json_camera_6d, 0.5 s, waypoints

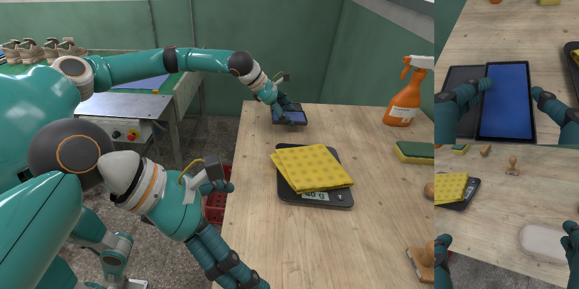R 32 124 349, 72 48 50, 15 60 -79, 126, tips 0 -84 140, 12 82 142, -12 82 142. L 233 -99 788, 71 55 43, -12 70 -70, 59, tips 0 42 146, 12 -26 145, -12 -42 147. Camera 464, -3 -79 -61
{"right": {"position": [0.032, 0.124, 0.349], "rotation": [0.677, -0.643, -0.359, 0.146, 0.595, -0.790], "gripper": 0.126, "thumb": [0.000, -0.084, 0.140], "index": [0.012, 0.082, 0.142], "middle": [-0.012, 0.082, 0.142]}, "left": {"position": [0.233, -0.099, 0.788], "rotation": [0.690, -0.448, -0.568, -0.123, 0.701, -0.703], "gripper": 0.059, "thumb": [0.000, 0.042, 0.146], "index": [0.012, -0.026, 0.145], "middle": [-0.012, -0.042, 0.147]}}

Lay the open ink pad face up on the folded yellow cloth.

{"right": {"position": [0.032, 0.124, 0.349], "rotation": [0.677, -0.643, -0.359, 0.146, 0.595, -0.790], "gripper": 0.126, "thumb": [0.000, -0.085, 0.140], "index": [0.012, 0.082, 0.142], "middle": [-0.012, 0.083, 0.141]}, "left": {"position": [0.232, -0.119, 0.765], "rotation": [0.690, -0.448, -0.568, -0.123, 0.701, -0.703], "gripper": 0.045, "thumb": [0.000, 0.032, 0.145], "index": [0.012, -0.026, 0.145], "middle": [-0.012, -0.029, 0.146]}}
